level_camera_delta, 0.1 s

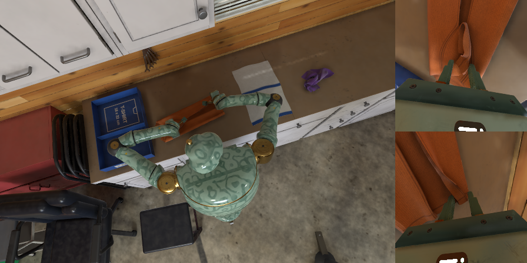R -31 1207 628, -24 81 53, -33 -58 74, 32. L -284 1207 431, -15 93 33, 38 37 -85, 36. Base. Camera 1246, -10 94 32, 99 11 0

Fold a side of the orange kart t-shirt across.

R504494492492500497503 L503492493496500498500 B500500500
